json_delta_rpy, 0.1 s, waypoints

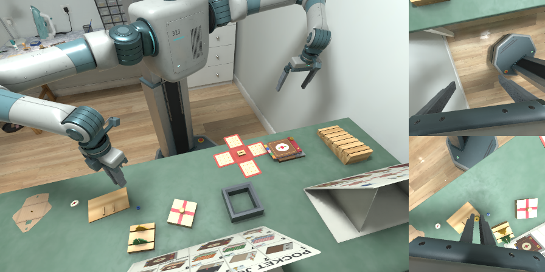R 324 -511 121, -1 0 -100, 95 31 -1, 15. L 446 373 113, -22 6 -97, -54 -84 7, 128. Base. Camera 804 -549 707, -52 46 -72, 70 71 -4

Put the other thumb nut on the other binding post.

{"right": {"position": {"x": 69.9, "y": 71.5, "z": 0.0}, "rotation": {"roll": 0.3, "pitch": -0.3, "yaw": 13.2}, "grip": 0.07}, "left": {"position": {"x": 0.1, "y": 0.7, "z": -0.3}}}
